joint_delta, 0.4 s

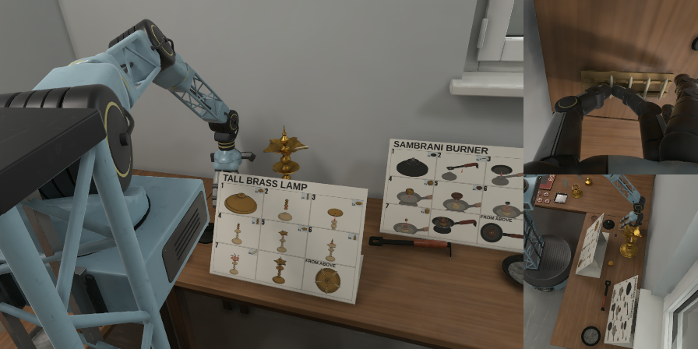R joints -20 85 -25 58 37 46 167, 864 102 38, -5 -1 -100, -100 -3 5, 0, tips 0 -11 175, 30 110 168, 0 10 177, -30 110 168. Torso joints 725. Camera -279 -336 805, 83 23 -50, 22 -97 -7

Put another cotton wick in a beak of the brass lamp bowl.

R500502501499501498500500t500501500i500500500m500499499r500500500
